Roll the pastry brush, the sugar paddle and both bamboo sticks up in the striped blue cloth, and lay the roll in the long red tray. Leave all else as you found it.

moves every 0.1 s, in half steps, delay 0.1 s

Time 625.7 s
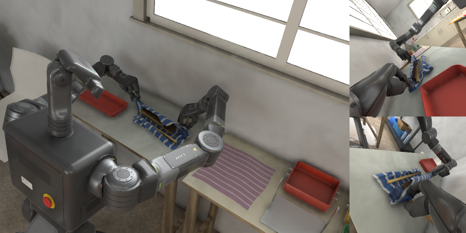C540 R529733511501599510402499517003t517544622i526563627m508561627r490542556l478541551e538685431 L464732556545583467433555549000t511439618i522459622m508432632r490457556l478458551e394706519

L486496509487494486500
L486496509487494486500
L486494506489494487500
L487492507490496488500
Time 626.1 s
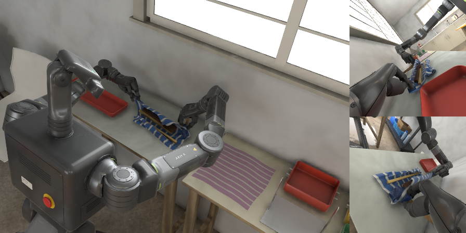C540 R529733511501599510402499517003t517544622i526563627m508561627r490542556l478541551e538685431 L464732556554575461438566542000t511439618i522459622m508433632r490457556l478458551e396706519

L487494507493496492500
Lt508478485
L487494502497498496500
L486492504499498497500
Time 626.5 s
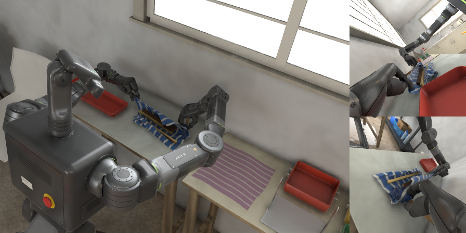C540 R530733511501599510402499517003t517544622i526563627m508561627r490542556l478541551e538685430 L464731556558569458442572538000t512440618i522459622m507435632r490457556l478458551e397706518

hold
hold
hold
hold
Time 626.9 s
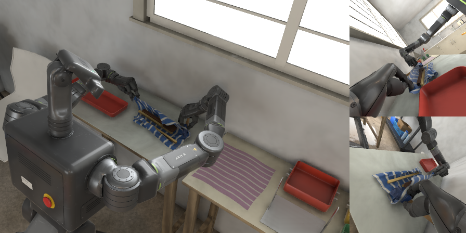C540 R530733511501599510401499517003t517544622i526563627m508561627r490542556l478541551e538685430 L464731556559568457443573537000t512440618i522459622m507435632r490457556l478458551e397706518

hold
hold
hold
hold
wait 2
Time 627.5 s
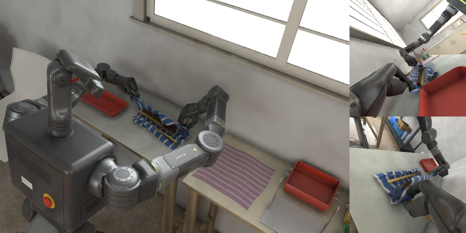C540 R530733511501599510401499517003t517544622i526563627m508561627r490542556l478541551e538685430 L464731556559569458443573537000t512440618i522459622m507436632r490457556l478458551e397706518

hold
hold
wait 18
L488494505
L486494506
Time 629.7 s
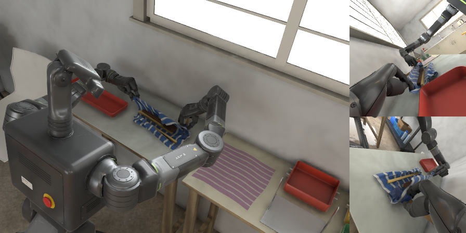C540 R530733511501599510401499517003t517544622i526563627m508561627r490542556l478541551e538685430 L464731556559569458443573537000t512440618i522459622m507436632r490457556l478458551e397706518

L485492508
L484492509
L481492510
L482492509
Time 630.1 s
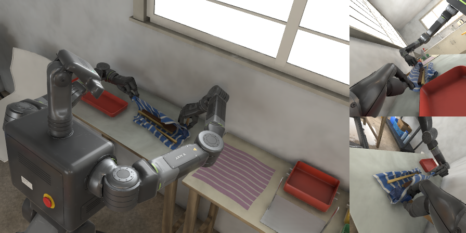C540 R529733511501599510401499517003t517544622i526563627m508561627r490542556l478541551e538685430 L464731557559569458443573537000t512440618i522458622m507436632r490457556l478458551e398705519

L480492508
L479492509
L479492509
L479492509
